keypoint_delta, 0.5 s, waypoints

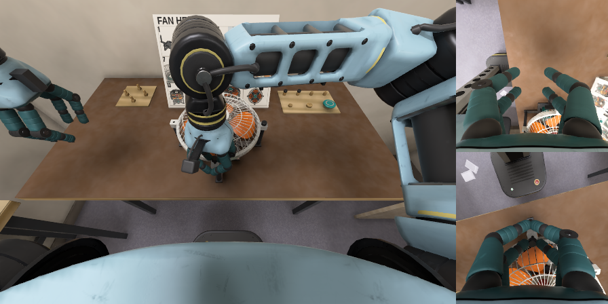R -35 309 166, -2 100 -8, -97 0 24, 0, tips 19 -8 128, 19 4 128, -19 14 130, -19 -13 131. L -348 248 222, 0 100 0, 3 0 100, 36, tips 19 26 131, 19 -26 131, -19 -26 131, -19 26 131. Base. Head 0 57. Camera 444, 0 84 54, 100 0 0

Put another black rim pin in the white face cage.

R499509492502500513502500513t500504498i500494497m500486494r500515493 L501500500499500500499500500i500500500m500500500r500500500 B500500500 E497499
